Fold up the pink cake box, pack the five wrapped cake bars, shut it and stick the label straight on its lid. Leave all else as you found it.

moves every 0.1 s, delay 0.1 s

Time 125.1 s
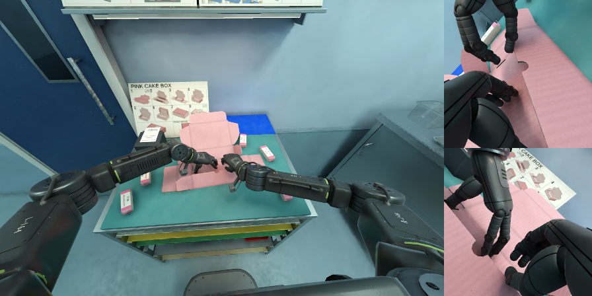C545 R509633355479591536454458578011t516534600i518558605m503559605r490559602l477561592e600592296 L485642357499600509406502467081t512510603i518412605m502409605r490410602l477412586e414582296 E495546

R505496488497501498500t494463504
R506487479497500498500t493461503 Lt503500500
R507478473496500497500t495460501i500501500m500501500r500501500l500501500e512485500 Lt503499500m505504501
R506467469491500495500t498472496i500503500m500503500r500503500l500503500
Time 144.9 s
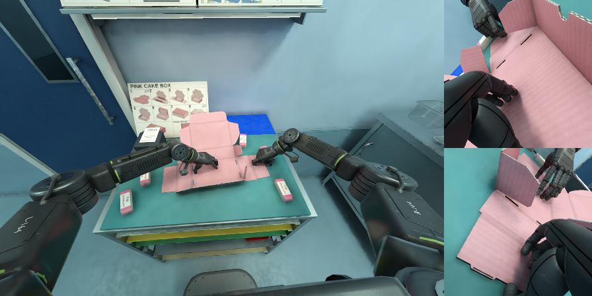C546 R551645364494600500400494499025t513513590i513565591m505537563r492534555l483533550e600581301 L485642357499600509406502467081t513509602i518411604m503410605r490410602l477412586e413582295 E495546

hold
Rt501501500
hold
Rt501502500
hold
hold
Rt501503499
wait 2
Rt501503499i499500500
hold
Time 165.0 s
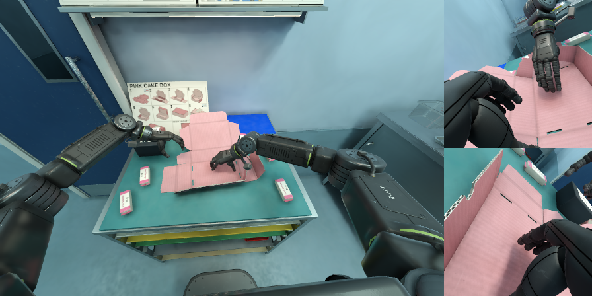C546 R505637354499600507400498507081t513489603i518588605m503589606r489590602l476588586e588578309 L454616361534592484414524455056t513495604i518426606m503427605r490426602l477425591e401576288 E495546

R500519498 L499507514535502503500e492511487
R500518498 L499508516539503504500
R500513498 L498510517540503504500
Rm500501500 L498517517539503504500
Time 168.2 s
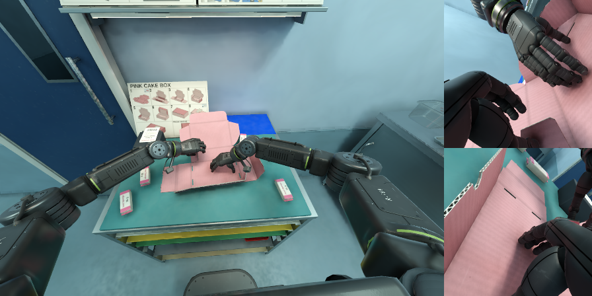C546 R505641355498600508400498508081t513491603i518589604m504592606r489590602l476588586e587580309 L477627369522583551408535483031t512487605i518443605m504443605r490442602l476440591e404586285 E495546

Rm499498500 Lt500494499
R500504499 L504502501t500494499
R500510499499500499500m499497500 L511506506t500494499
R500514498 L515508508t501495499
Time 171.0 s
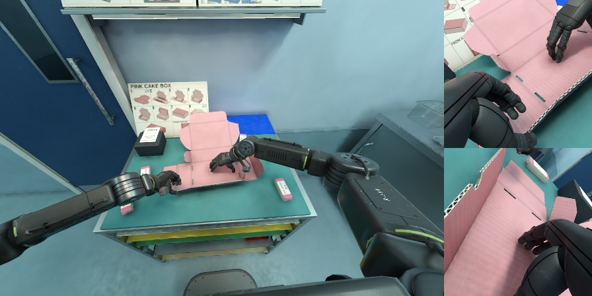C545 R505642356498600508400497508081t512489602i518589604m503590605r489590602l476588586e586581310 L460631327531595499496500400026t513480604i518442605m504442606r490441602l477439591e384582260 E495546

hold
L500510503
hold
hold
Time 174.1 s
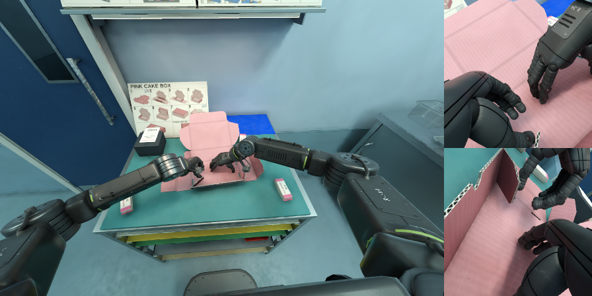C545 R504642356498600508400497508081t513489602i518589604m504590606r489590602l476588586e586581310 L481632346531595499496500400024t512478604i518442605m504442606r490441602l477439591e403592281 E495546

L462487509500502501500t501504500i500498500m500498500r500498500l500498500
L463477497503512504500t500509500i500493500m500493500r500493500l500493500
L464468484507523508500l500494500
L465466479509532509500l500495500
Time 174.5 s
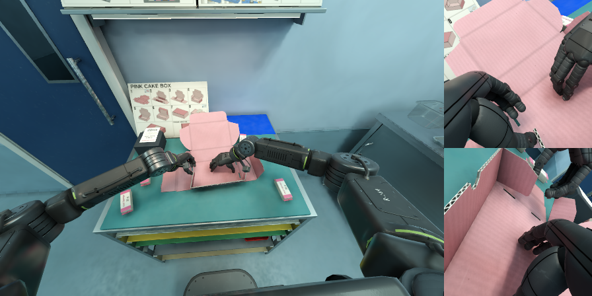C545 R504642356497600508400497508081t513489602i518589604m504590605r489590602l476588586e586581310 L469626347529596498490501401033t513483604i518437605m503437606r490437603l477435591e394584276 E495546

L465473481510537509500
Rm500495502 L465484489509540508500
Rt502505501 L465493496510541506500
L465499501509541505500
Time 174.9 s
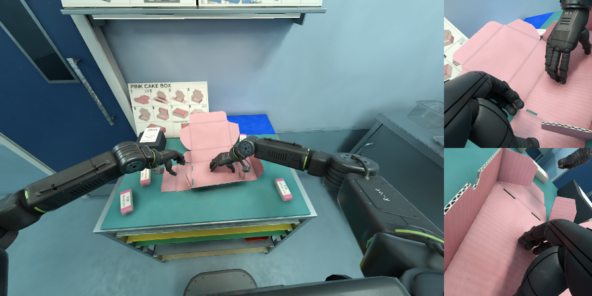C545 R505642356497600508400497508081t513489602i518589604m503590605r489590602l476588586e586581310 L458618342518598499452508413039t513487604i518435605m504435606r490434602l477432591e385574269 E495546

L466502504509540504500
L470503505508534504500
L477502504507528503500
L485502502505518502500
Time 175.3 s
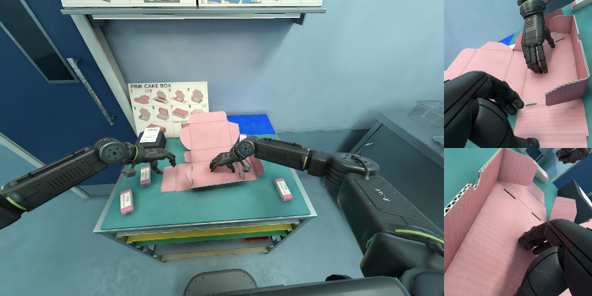C545 R505642356498600508400497508081t513489602i518589604m503590605r489590602l476588586e586581310 L448619342514599501423511438039t513487604i518435605m504435606r490434602l477432591e384573267 E495546

hold
Rm501494501 L497501501
hold
hold
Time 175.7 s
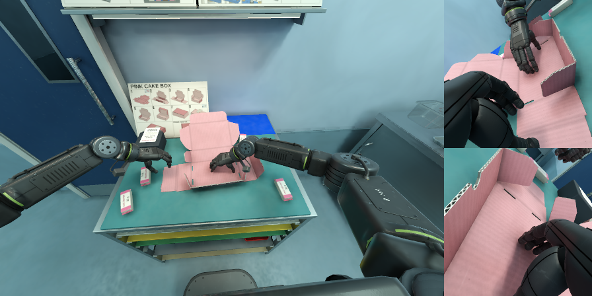C545 R505642356498600508400497508081t513489602i518589604m503590605r489590602l476588586e586581310 L444619343512599503414512451039t513487604i518435605m504435606r490434602l477432591e384573267 E495546

hold
hold
Rm501495503
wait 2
Lt500502500i500498500m500501499
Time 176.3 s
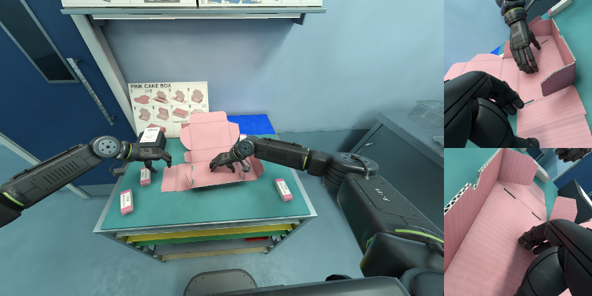C545 R505642356498600508400497508081t513489602i518589604m503590605r489590602l476588586e586581310 L444619343512599503414512451039t513487604i518435605m504435606r490434602l477432591e384573267 E495546

Lt500508501i499491501m500512493r500507497l500503500
Lt500516501i497483501m501524479r501523486l502518497
Lt500520499i495480498m501526465r501530469l505532483
Rm502494503 Lt500516497i498486497m500514468r502523460l505530466
Lt500509498i497493498m500505480r501509469l503516466
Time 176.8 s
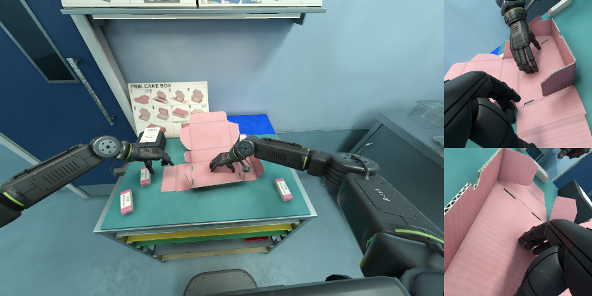C545 R505642356498600508400497508081t513489602i518589604m503590605r489590602l476588586e586581310 L444619343512599503414512451051t513502605i516418606m504458584r491457587l479452587e384573267 E495546

R502514498 Lm501501495r501502487l501503477
Lm501501496
Lr500500498
Lr500499497l500500498
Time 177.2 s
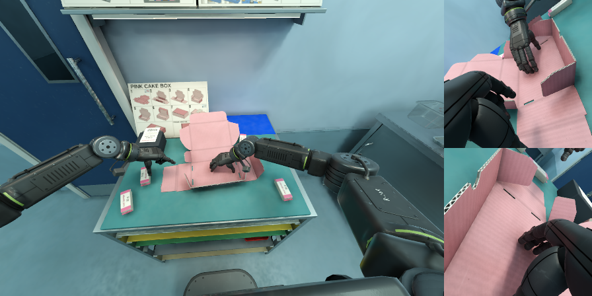C545 R505642356497600508400497508081t513489602i518589604m504590605r489590602l476588586e586581310 L444619343512599503414512451061t513511603i513411604m505463564r492467558l483467551e384573267 E495546

hold
Rm501494502
hold
hold
hold
Rt501505501
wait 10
Rm500494501
hold
hold
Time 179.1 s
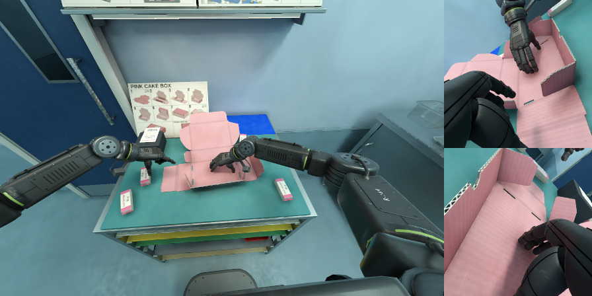C545 R505642356498600508400497508081t512489602i518589604m503590605r489590602l476588586e586581310 L444619343512599503414512451061t513511603i513411604m506464562r492466556l482467550e384573267 E495546

hold
hold
Rm501494503
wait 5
Rm502494503
hold
hold
Rt502504501
hold
hold
hold
hold
L498515503500503501500t500497501i499507501
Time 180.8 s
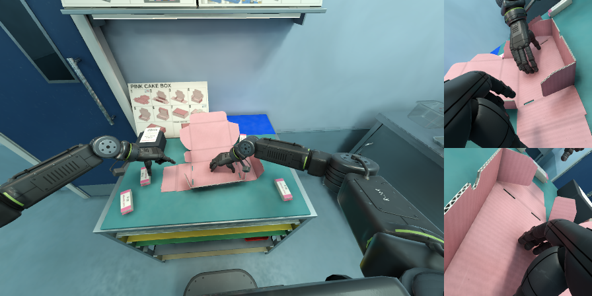C545 R505642356498600508400497508081t513489602i518589604m504590605r489590602l476588586e586581310 L444619343512599503414512451061t513511603i513411604m506464562r492466556l482467550e384573267 E495546

Rt502505500 L495530505500507502500t500492501i499513494
Rm501494502 L493542507500509502500t500489497i500515489
L492546507501510503500t500489492i501512487e511516511
L492547507501510503500t500489487i501509492
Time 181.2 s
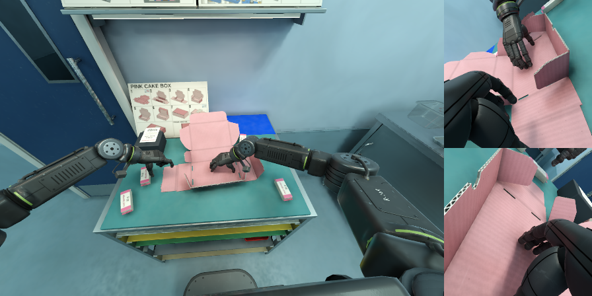C545 R505642356497600508400497508081t513489602i518589604m504590605r489590602l476588586e586581310 L443626344511599503411511456046t513503604i513426599m506464562r492466556l482467550e386576269 E495546

Rt502505501 L492546506501510503500t500489489i500504497
L495538505500507504500t500495497i500502499
Rt502505502 L499529503500504504500t500489498i501510497m500500498r500500498l500500499
Rt502506502 L502518502t500498498i500501500m499500500r499500500l500500501
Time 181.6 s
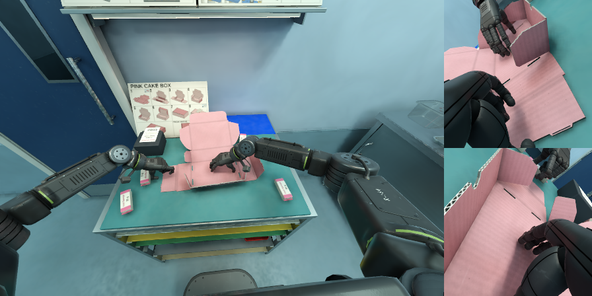C545 R505641356498600508400497508081t513489601i518589604m504590605r489590602l476588586e586581310 L440641346508600502406508466028t513490593i513434591m506464562r492466555l482467550e391582273 E495546

L503511501t500496497i500505499m499500500r500500499l500500499
Rt502507502 L506506501t500502499i499495502m500500501r500500501l500500501
L508503502
L510501502
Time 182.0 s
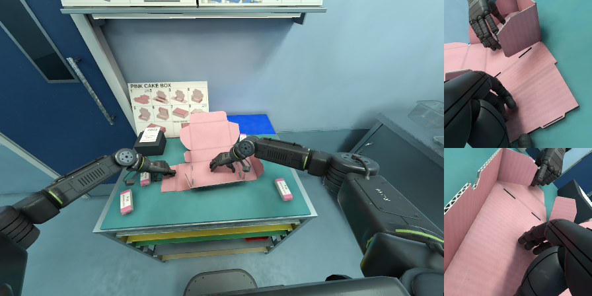C545 R505641356498600508400497508081t513489602i518589604m503590605r489590602l476588586e586581310 L442645346506600502406506467023t513486590i514437591m505464562r492466555l482467550e392583274 E495546

L510501502i500498500
L509501502
hold
Lt501497499
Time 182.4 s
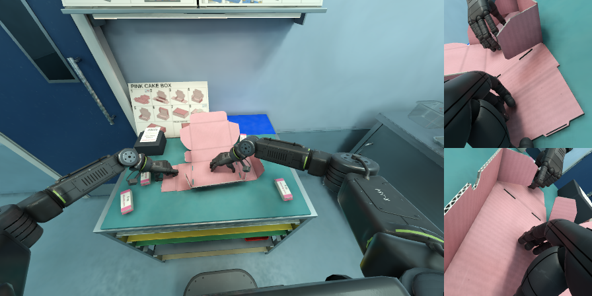C545 R505641356498600508400497508081t513488602i518589604m503589605r489590602l476588586e587581310 L444644347506600502406506467028t512490591i513434591m505464562r492466556l482467550e393583275 E495546

Rt503507501 Lt501496499
hold
Lt502495498
Rt503507502 Lt502494498
hold
Lt503493498
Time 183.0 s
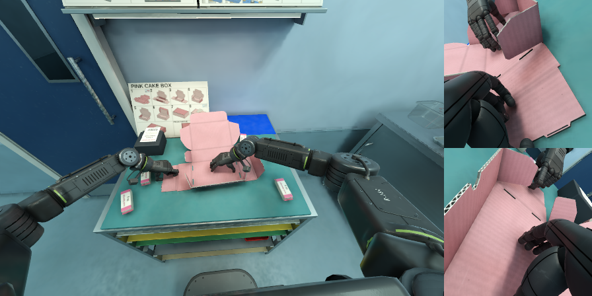C545 R505641356497600508400497508081t513488602i518589604m503589605r489590602l476588586e587581310 L444645347505600502406506467028t513490591i513434591m505464562r492466556l482467550e393583275 E495546

hold
Rm501496503 Lt503493497
Rt503507502
Rt503506501 Lt503492497
hold
Rt504506501m501497502
hold
Lt503492496
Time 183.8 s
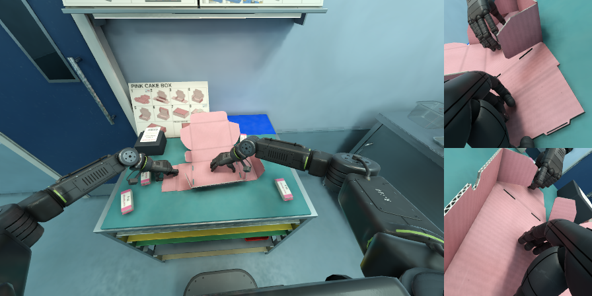C545 R505641356497600508400497508081t513489602i518589604m503589606r489590602l476588586e588581310 L444645347505600502406506467027t514488591i513434591m505464562r492466556l482467550e393583275 E495546

hold
L508501501
hold
Rm502499502 L507499501500500499500t501494496
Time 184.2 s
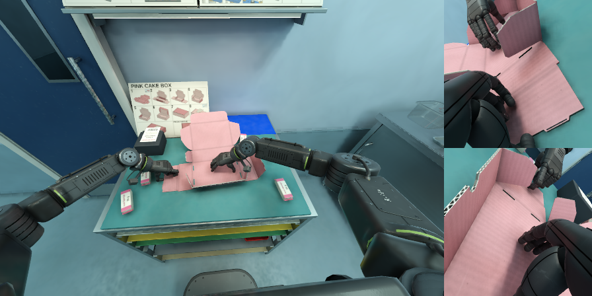C545 R505641356497600508400497508081t513489602i518589604m503587606r489590602l476588586e587581310 L444645347505600502406506467025t515486590i513434591m505464562r492466556l482467550e393583275 E495546

Rt503505501m502501501 L505496501500500498500
Rm502502501 L505493501501500495500t500495496
Rm502503501 L505491501502500492500
L506489501504500488500
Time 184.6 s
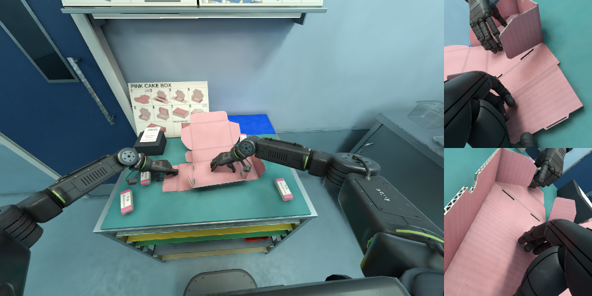C545 R505641356498600508400497508081t514489602i518589604m503586605r489590602l476588586e587581310 L444643346508600503406509467024t516486590i513434591m505464562r492466556l482467550e393583274 E495546

Rm502504501 L506486501505499484500t500496497
Rm502505501 L506485501506499482500
L507485501506499483500t500497497
Rm502506501 L510486502504500487500
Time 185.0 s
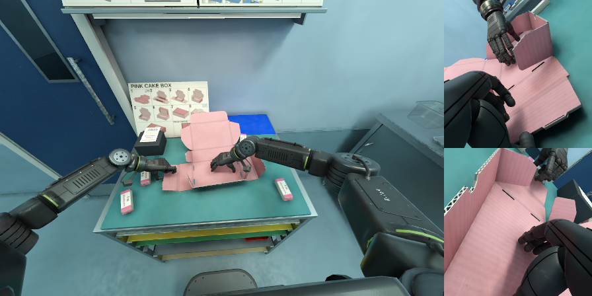C545 R505641356498600508400497508081t513489602i518589604m503586605r489590602l476588586e587581310 L445638347526596509409528468023t516485589i513434591m505464562r492466556l482467550e391586270 E495546

Rm503507501 L513486502t501498498
L517485503t501499499e500496503
Rm503508501 L521486504t501500499
Rm503509501 L525488505
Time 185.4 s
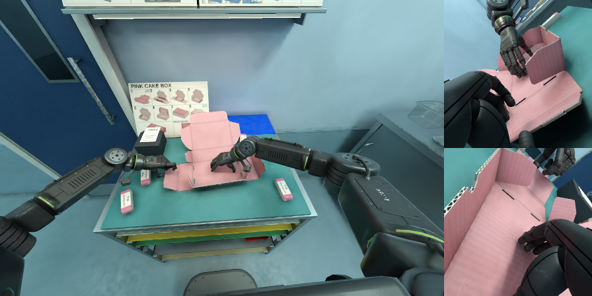C545 R505642356498600508400497508081t513489602i518589604m503587606r489590602l476588586e587581310 L448633347532594511411534469022t516484589i513434591m505464562r492466556l482467550e391585270 E495546

L527491505t501501500
Rm503509500 L529495505t502502500
Rm503509499 L530499505t502504501
Rm503509499 L530505505t502505501
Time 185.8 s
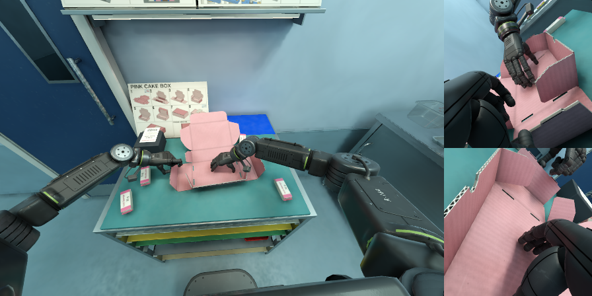C545 R505641356497600508400497508081t513491602i518589604m503588606r489590602l476588586e586581310 L454629349532594511411534469021t516483588i513434591m505464562r492466556l482467550e391584272 E495546

Rm503510499 L530511505
Rm502509499 L528517505t502506501
Rm502508499 L526521505t501506501
L519517503
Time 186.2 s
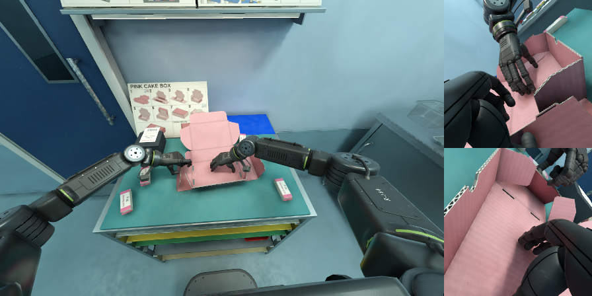C545 R505641356498600508400497508081t514491602i518589604m504590606r489590602l476588586e586581310 L463632350532594511411534469026t517487590i513434591m505464562r492466556l482467550e395587276 E495546

L512512502
L502499501500499501500
Rm501503500 L494485499499499503500e492486501
Rm501502500 L481471498498500506500t500500499e484475498
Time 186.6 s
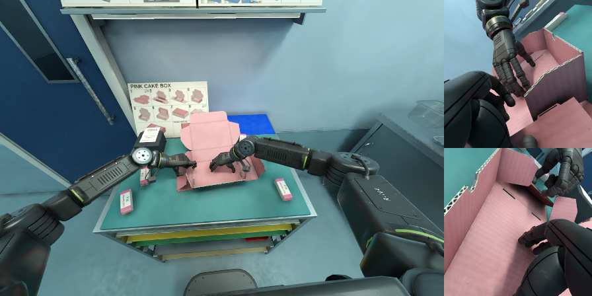C545 R505642356499600508400498508081t514490602i518589604m504594605r489590602l476588586e586581310 L466634350531594511411533469028t517490591i513434591m505464562r492466556l482467550e397588277 E495546

Rm500501500 L469463496497500508500e479469495
Rm500500501 L468468496497500508500t500499499
Rm500499501 L477479497t500499499
Rm500498501 Lt498499500
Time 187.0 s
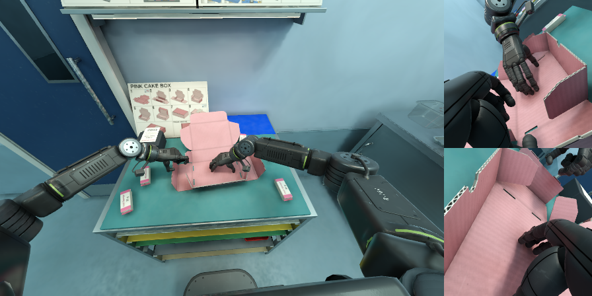C545 R505642356499600508400498508081t513490602i518589604m504594604r489590602l476588586e586581310 L458624349524597508409525468027t517488590i513434591m505464562r492466556l482467550e391580276 E495546

Lt497499500
Rm500497501
Lt498499500
Rm500496502 Lt499500500
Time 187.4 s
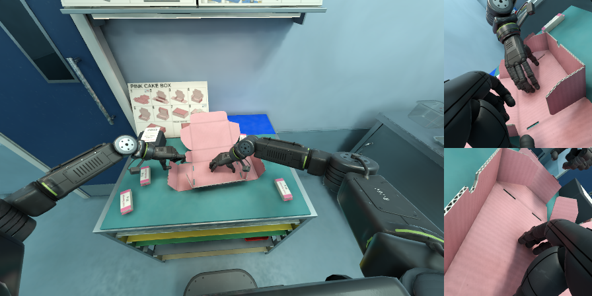C545 R505642356499600508400498508081t513489602i518589604m504593604r489590602l476588586e586581310 L457623349523597508409524468026t514487590i513434591m505464562r492466556l482467550e391579276 E495546

Rm500495502
hold
Rm500494503
Rm500493503
hold
Rm500492503
hold
Rm500491503
Rm500490503
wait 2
Rm500489502
hold
Rm500488502
Rm501488503
hold
Rm501487503
hold
Rm501486503
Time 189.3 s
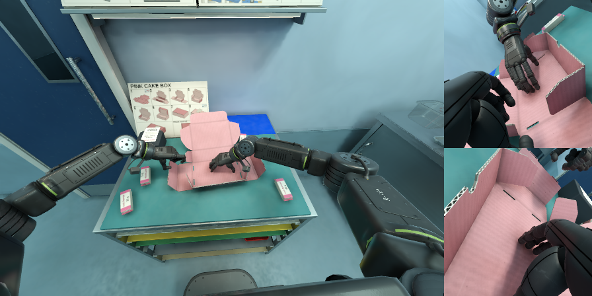C545 R505642356498600508400497507081t513488602i518589604m503591605r489590602l476588586e586581310 L457623348523597508409524468026t514487590i513434591m505464562r492466556l482467550e391579275 E495546

hold
hold
Rm500485503
hold
Rm501484503
hold
hold
Rm501483503
hold
hold
Rm501482503
hold
hold
Rm501481503
hold
Rt503507501
Rt503507502
Rm501480503
hold
Rt503508502
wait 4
Rm501480502
hold
hold
hold
Rm500479502
hold
hold
hold
Rt503507501
Rm501479501
hold
Rt503508502
hold
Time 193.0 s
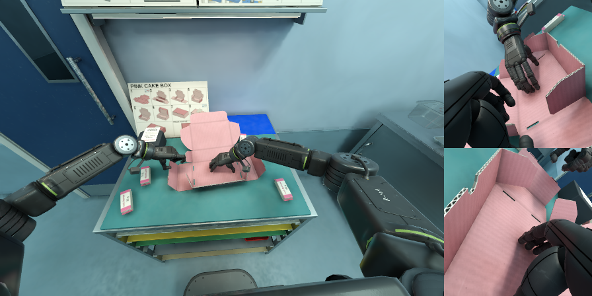C545 R504642355497600508400497507081t513487602i518589604m503590605r489590602l476588586e586581310 L457623348523597508409524468026t514487590i513434591m505464562r492466556l482467550e391579275 E495546

hold
hold
hold
Rm502479502
Rt503509502
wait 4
Rt503509502
hold
Li500498500
L504490508501500503500t499502500
Rt503510502m501478502 L508476518501500507500
Rm501478503 L515473532501499513500
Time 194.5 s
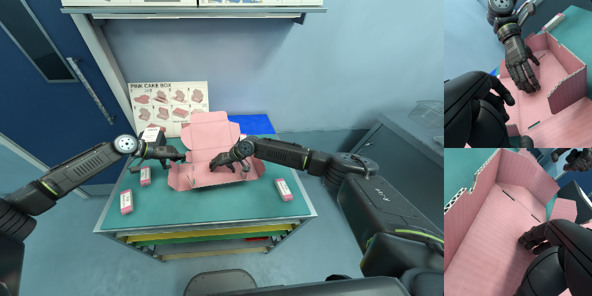C545 R504642356497600508400497508081t513487602i518589604m504590605r489590602l476588586e587581310 L457622349522597508408523468027t513488590i513433591m505464562r492466556l482467550e392579276 E495546

L520480545501499517500
Rt503509502 L520492546502498518500
L517502539502498515500
L511505526502499511500
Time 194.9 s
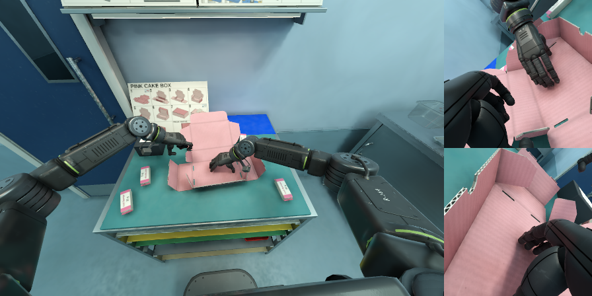C545 R504641355497600508400497507081t514488602i518589604m504590605r489590602l476588586e586581310 L462617363504600509406506467028t513489590i513432591m505464562r492466556l482467550e402573290 E495546

Rt502509502
hold
hold
hold
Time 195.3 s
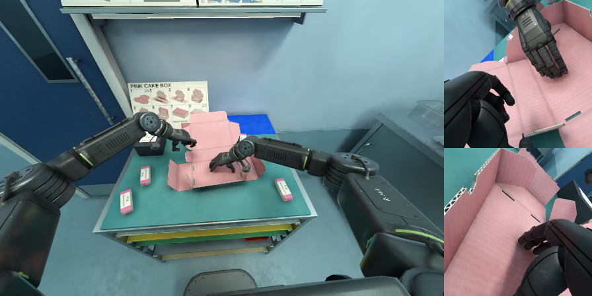C545 R504641355497600508400497508081t513488602i518589604m503590606r489590602l476588586e586581310 L463618367498599510406502467028t513489590i513432591m505464562r492466556l482467550e405573293 E495546

Rm501477501
hold
hold
L501501500
hold
hold
L501501501
Rt502509502
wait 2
Lt501501503i500498504m500500503
Lt502506509i500492511m499497517r500503508l500500502
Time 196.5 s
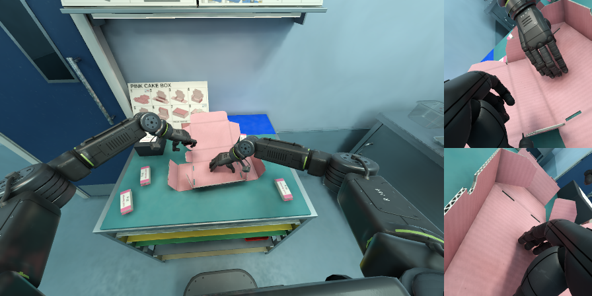C545 R504641355497600508400497508081t513488602i518589604m503590605r489590602l476588586e586581310 L463618367498599511406502467029t513489590i513432591m505464562r492466556l482467550e405573293 E495546

Lt501513513i502484513m498479536r499496529l501501519
Lt500518510i504483508m498459538r497468545l498483537
Lt499515504i504491502m499452524r496444536l493454535
Lt499508500i503496500m500470507r497450516l493450517
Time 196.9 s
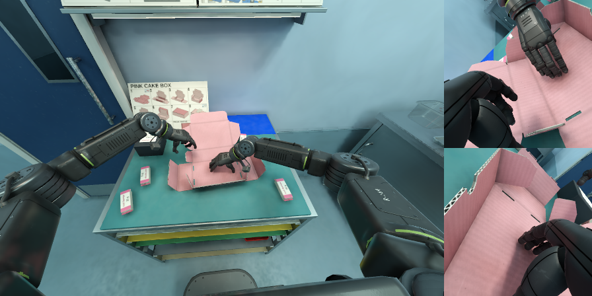C545 R504641355497600508400497508081t513488602i518589604m503590605r489590602l476588586e586581310 L463618367498599511406502467059t514502604i515415605m503445598r491462586l483467571e405573293 E495546

Lt499503499m500483500r501472501l495463498
Rt501509502 Lr502490498l501486495
Ll501494497
Lt500501500l501497498
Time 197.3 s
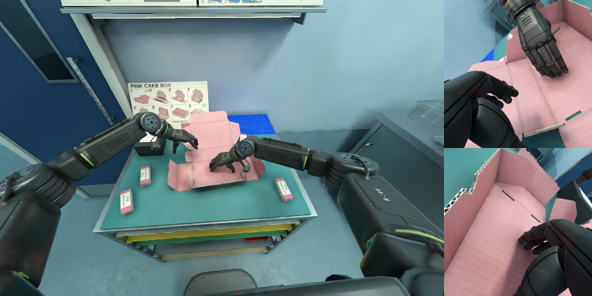C545 R504641355497600508400497508081t513488602i518589604m503590605r489590602l476588586e586581310 L463618367498599511406502467081t513510603i518413605m503411606r489412603l476416588e405573293 E495546

Lr500499500
Ll500498499
Rt501510502
hold
Rm501477500
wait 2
Rm501479501
Rm501480501
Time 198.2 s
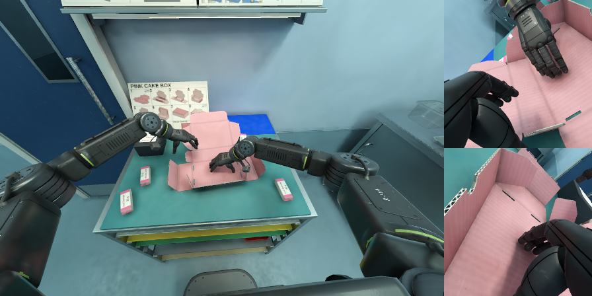C545 R504641355497600508400497508081t513487602i518589604m503587605r489590602l476588586e586581310 L463618367498599511406502467081t513511603i518413605m503410606r490410602l476412586e405573293 E495546

Rt501510503m501481502
hold
Rm501482502
Rt501510502
Rm501484503
Rt501509502
Rm501484503
Rt501507501
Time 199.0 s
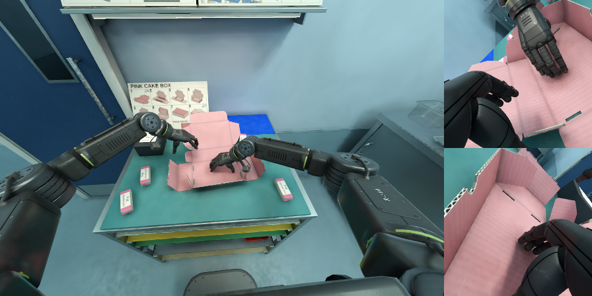C545 R504641356497600508400497508081t513489603i518589604m503588606r489590602l476588586e586581310 L463618367498599511406502467081t513511603i518413605m503410606r490410602l476412586e405573293 E495546

Rt501506501m501484503
Rt501505500
Rm501485502
Rt501504500
hold
Rm500486502
Rt501505501
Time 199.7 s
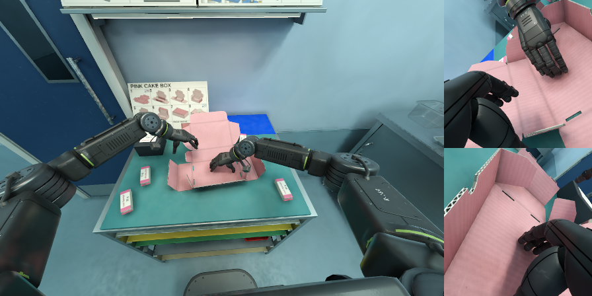C545 R504641355497600508400496508081t513488602i518589604m503588606r489590602l476588586e586581310 L463618367498599511406502467081t513511603i518413605m503410606r490410602l476412586e405573294 E495546

Rm500487502
Rt501506501
Rm501488502
hold
Rt501506502m501489503
hold
Rt501507502
Rm501490502
hold
Rm501491502
hold
Lt500495502i500505501m500506500r500506500l500504502
Rt501506501 L501500501t500489502i500511501m500511500r500511500l500508504
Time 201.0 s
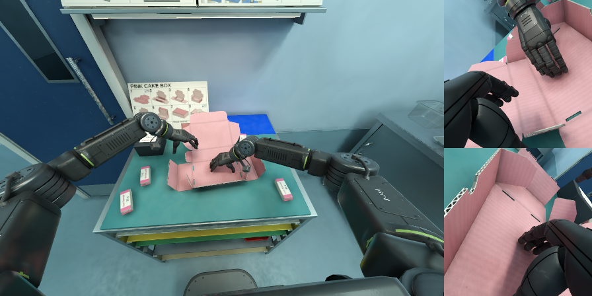C545 R504641356497600508400497508081t513489602i518589604m504588605r489590602l476588586e586581310 L463618367498599511406502467081t513511603i518413605m503410606r490410602l476412586e405573294 E495546

Rm500492502 L501500502t500489501i500510500m500511500r500512500l500508504
Lt500488500m500511500r500512500
L501509502t500491500i500506499m500512500r500512500l500507503
Rt502505501 L500524502t500493500i500500499m500506500r500505500l500509502e504507500
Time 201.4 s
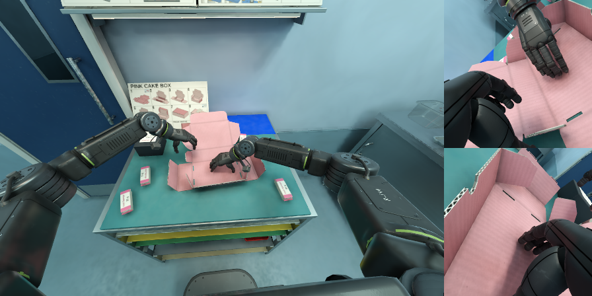C545 R504641356498600508400497508081t513490602i518589604m503589605r489590602l476588586e586581310 L464618367498599511406502467056t513495605i518426606m503427606r490427602l476421590e405573294 E495546

Rm501492502 L500533501t500490500i500507500r500505500l501509501
L500532501t500500499i500502500m500502500r500502500l500502500
Rt502504500m501493502 L501523500t500497500i500507500m500505500r500505500l500504500
Lt500497500i500505500m500505500r500505500l500505500
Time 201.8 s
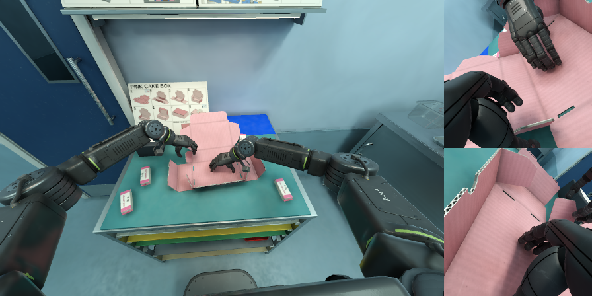C545 R505642356498600508400497508081t513489602i518589604m504589605r489590602l476588586e586581310 L464627367498599510406502467047t513490605i518430605m503430606r490431602l477429592e407576294 E495546

Rt501504501 L503506500i500505500m500505500r500505500l500505500
Rm500493503 L505502501t500496500i500505500m500506500r500505500l500504500
L507500501t500496500i500505500m500506500r500505500l500505500
Rt502505501m500494503 L508499501t500496500i500505500m500506500r500505500l500505500
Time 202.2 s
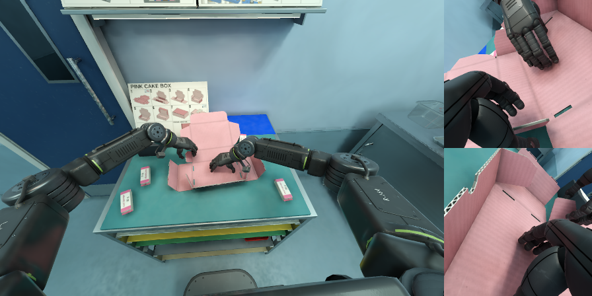C545 R504642356497600508400497508081t513489602i518589604m503588605r489590602l476588586e586581310 L465629367498599511406502467036t513486605i518437605m503437606r490438602l477435592e407578294 E495546

L510499502t500496500i500505500m500506500r500505500l500505500
Rt502505501m500495502 L511500502t500495500i500505500m500506500r500505500l500505500
L510501502t500495500i500505500m500506500r500505500l500505500
L506501502t500495500i500505500m500506500r500505500l500505500
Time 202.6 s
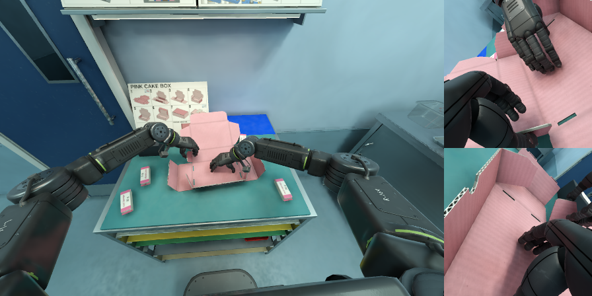C545 R504642356498600508400497508081t513490602i518589604m503589605r489590602l476588586e586581310 L468629368498599510406502467023t513480605i518444605m503446606r490445602l477443592e409578295 E495546

Lt500494500i500505500m500506500r500505500l500505500
Lt500494500i500505500m500506500r500505500l500506500
Rm500495502 Lt499494500i500505500m500506500r500505500l500506500
Lt499494500i500506500m500506500r500506500l501506500
